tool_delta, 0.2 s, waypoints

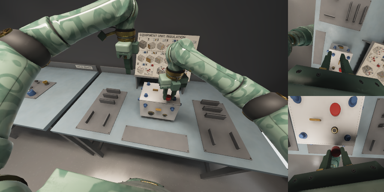R 120 339 328, 0 100 -1, 99 0 11, 29. L -66 227 395, -1 100 0, 17 0 99, 28. Base. Camera 574, 0 71 70, 100 0 0

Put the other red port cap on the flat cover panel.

R557509510500501456471 L500501501499499500500 B500500500
